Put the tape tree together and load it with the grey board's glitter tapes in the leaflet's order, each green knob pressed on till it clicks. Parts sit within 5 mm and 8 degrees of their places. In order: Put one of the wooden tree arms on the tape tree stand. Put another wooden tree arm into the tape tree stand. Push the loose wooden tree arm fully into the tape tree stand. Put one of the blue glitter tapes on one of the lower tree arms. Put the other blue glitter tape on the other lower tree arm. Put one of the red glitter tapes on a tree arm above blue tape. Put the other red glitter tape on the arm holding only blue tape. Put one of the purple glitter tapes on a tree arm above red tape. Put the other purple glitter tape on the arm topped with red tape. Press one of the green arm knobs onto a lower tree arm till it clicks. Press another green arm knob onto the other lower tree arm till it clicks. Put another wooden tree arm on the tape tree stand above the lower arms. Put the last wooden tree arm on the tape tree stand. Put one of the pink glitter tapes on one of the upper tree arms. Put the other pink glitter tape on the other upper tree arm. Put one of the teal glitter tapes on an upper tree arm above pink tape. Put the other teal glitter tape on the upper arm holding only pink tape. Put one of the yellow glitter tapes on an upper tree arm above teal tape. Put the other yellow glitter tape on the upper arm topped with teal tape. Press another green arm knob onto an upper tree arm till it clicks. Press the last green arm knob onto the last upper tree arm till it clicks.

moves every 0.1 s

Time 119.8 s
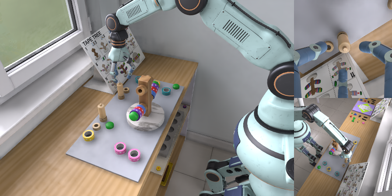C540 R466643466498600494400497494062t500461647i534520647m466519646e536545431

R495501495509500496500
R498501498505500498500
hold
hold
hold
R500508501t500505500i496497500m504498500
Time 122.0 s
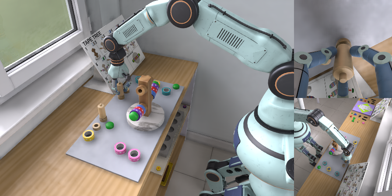C540 R465662466500600501400500494026t500480647i518511648m482510647e530555430

Rt500520490i475486484m524486485
R500499500t500529481i465480470m535480471
R500493500t500526484i468481475m532482475
R500486500499500500500t500526484
R500480500497500501500t500527483i467480473m533481473
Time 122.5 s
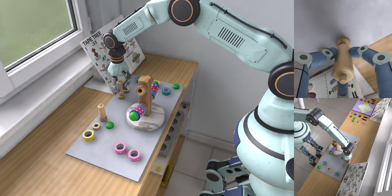C540 R465658465500600499400500494022t500482646i517510646m483509646e530553430

R501476502493500503500t500528482i465479471m535481472
R505472504488500505500
R509471507484500507500
R513471507482501507500
R517472506482501507500t500528482m535480471
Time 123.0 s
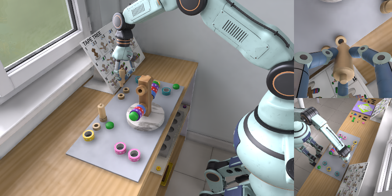C540 R469643467490596475401488497022t500482645i517510646m483509646e538547436

R521474504482500508500
R525476503481500508500
R527477501481500508500
R529480497481500507500
R530483494481500507500
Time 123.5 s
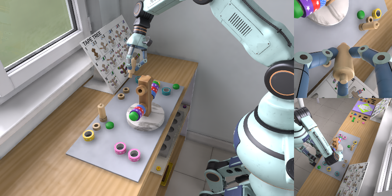C540 R482630466477580445403474503022t500482645i517510646m483509646e548541444

R531486492481500507500
R532489491482500508500
R532491489482500508500
R531494487482500507500
R529496487482500507500
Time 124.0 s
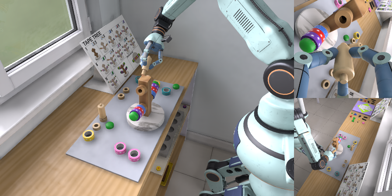C540 R499624460467554423408464514022t500482645i517510646m483509646e557539449

R525498487482499506500
R521499489484499506500
R514500492487500505500
R508500496491500504500
R503501498495500502500
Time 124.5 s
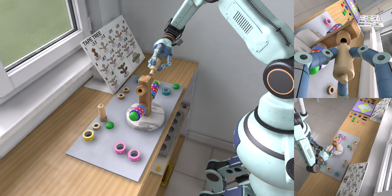C540 R507623455463532413411460523022t500482645i517510646m483509646e560543455

hold
hold
Ri465478470m536481470
R500500499
R498502494
R495504489502500499500
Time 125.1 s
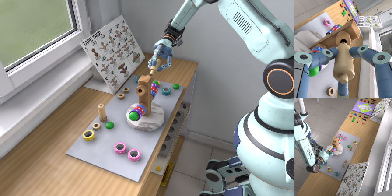C540 R507624454463531413412460524022t500482645i517510646m483509645e559544455

R495504488
R496503491
R497503492
R497503492
R496503491
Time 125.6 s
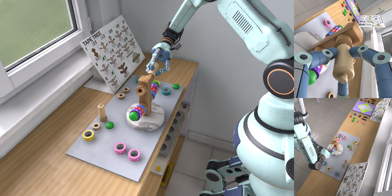C540 R505626449463533413411460523022t500482645i517510646m484509645e558542453

R496503490
R496503491
R497502494
R499501497
hold
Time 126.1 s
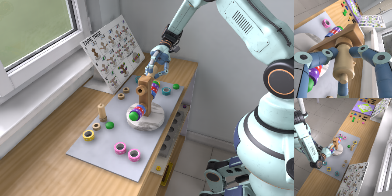C540 R503627446463533413411460523022t500482645i517510646m484509645e556542451

hold
Rt500515492i480487488m521489488
Rt500501500i499500500m501500500
Rt500498500i501501500m498501500
R499501497t500496500i503502500m497502500
Rt500489500i508505500m491505500
Rt500479500i517509500m483510500
Rt500483501i514507501m486508501
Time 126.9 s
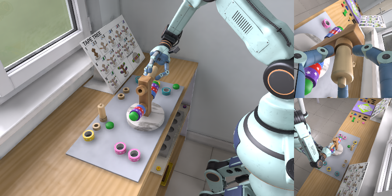C540 R503627445463533413411460523043t500470646i525515646m475514646e556542451

Rt500491500i509504500
Rm497502500
hold
R502499504
R505496511
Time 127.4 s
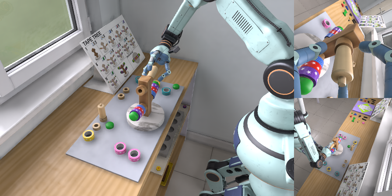C540 R503627446463533413411460523062t500461646i534519646m466520646e556542451

R508493519
R510491525
R510490529502499500500
R507489532506497499500
R496489532510496499500
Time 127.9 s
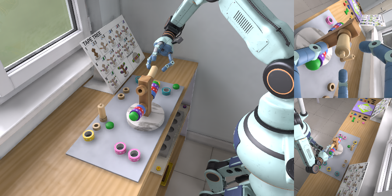C540 R508622459465537414411460519062t500461646i534519646m466520646e561543455

R481490531514494499500
R468495523516493498500
R460500511517494498500
R456505498517494498500
R455509487517493498500
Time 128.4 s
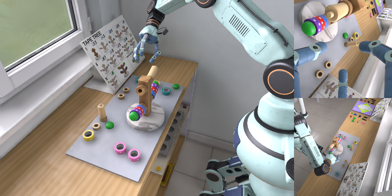C540 R492621469476561425408461497062t500461646i534519646m466520646e553547453

R455512479517493498500
R458513475517494498500
R462514471517494499500
R465515468517494499500
R467515466518494498500
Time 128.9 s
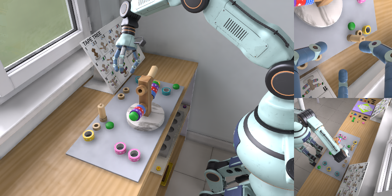C540 R470629456487582445409468474062t500461646i534519646m466520646e541547439

R469515466518494498500
R472516465517493498500
R474515465517493498500
R476514467517494499500
R478514467517493499500
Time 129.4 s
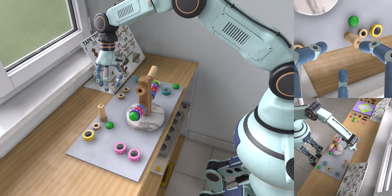C540 R455637438496596473413483455062t500461646i534519646m466520646e531545423

R482513470516494498500
R485512474515494498500
R489509481513495499500
R493505488511496499500
R497502494507497499500
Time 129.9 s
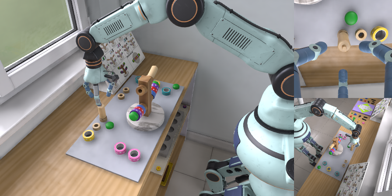C540 R448643427500600498418499443062t500461646i534519646m466520646e526547410

hold
hold
hold
R500510500t500504500i496498500m504498500
R499520500
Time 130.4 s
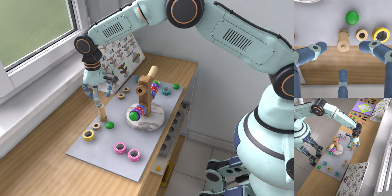C540 R448644426500600500418500442061t500462646i534519646m466520646e525548409

R499529500i496498500
R500533500t500504500i496498500m504498500
R500530500t500507499i490495498m509494498
R500524500t500502500i498499500m502498500
R500516501t500509498i487493496m512493496
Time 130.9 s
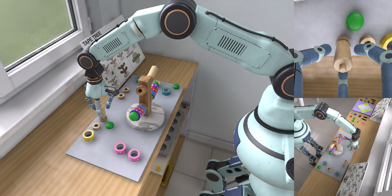C540 R448660426501600500418501442043t500470645i525515646m475515645e522556410

R500510501t500498501i503502501m497502501
R500504500
Ri507504502
hold
hold
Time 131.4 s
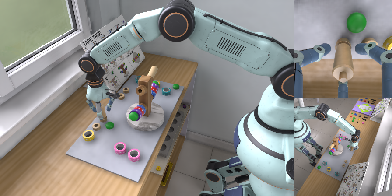C540 R448662426500600500418500442048t500468646i528516646m472516646e521557411

Rt500505500i495497500m505497500
Rt500511500i490494500m510494500
Rt500512500i490494500
Rt500511500i490494500m510494500
Rt500504499i494497498m505497498
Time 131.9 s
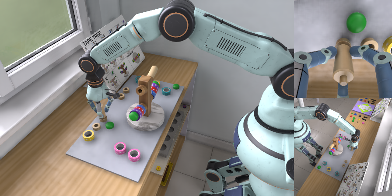C540 R448662426500600500418500442026t500480647i518511647m481511647e521557411

Rt500513493i482489490m518490490
Rt500523487i471483479m529484480
Rt500526484i468482475m532482476
R500499500t500527484i466481474m533482475
R500493500t500527483i466481472m533481474
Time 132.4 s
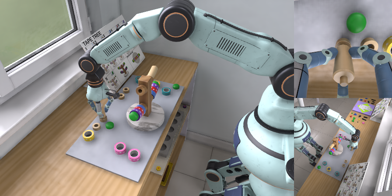C540 R448662426500600500418500442022t500482645i517510646m483510645e521557411

R500486500t500527483i465480472m534481473
R500479499502499499500t500528483i465479471
R501473497504498496500t500528482i464479470m535480471
R503470491508496493500
R506469484512493490500
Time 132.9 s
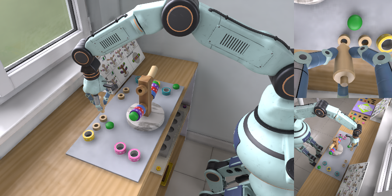C540 R449649424507599509421511439022t500482645i517510646m483510645e522552407

R511471480513492488500
R515474478514492487500
R518478479514493488500
R519481480514493488500
R521482480514492487500
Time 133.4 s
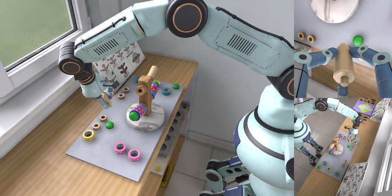C540 R458636414525590535436543436022t500482645i517510646m483510645e523547394

R522485482513492487500
R522487484513493487500
R522488486513493488500
R522489487514492488500
R522489488514492487500
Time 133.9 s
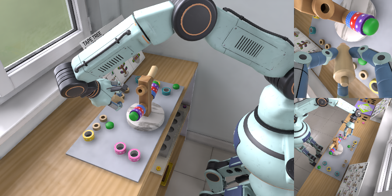C540 R471628407536572560458570442022t500482645i517510646m483509645e524545383

R522491489513493487500i464478469
R521492491513493488500
R519493492514492488500
R518494493514492488500
R515496495513493489500
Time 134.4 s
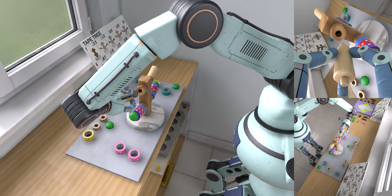C540 R481623403538546580483589458022t500482645i517510646m483509645e525545375

R513497496511494489500
R508498498509496491500
R504499499507497494500
R502500499504498497500
hold
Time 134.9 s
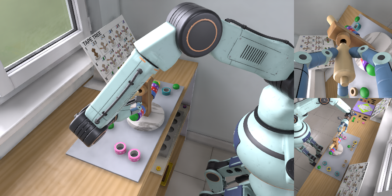C540 R485622402537530588496595469022t500482645i517510646m483509645e524548371

hold
Rt500527483m536481471
R500501502
R503503510497498502500
R506505517494497503500
R507504516
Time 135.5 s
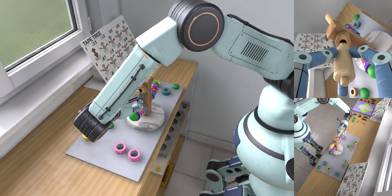C540 R486624406534535587495593465022t500482645i517510646m483510645e525545373

R504503510499499501500
R503503508
R503503508
R504503510
R504503510
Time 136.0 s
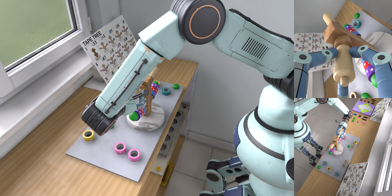C540 R488625411533536587494593464022t500482645i517510646m484510645e526543376

R503502508
R502502506
R502501504
R501501504
hold
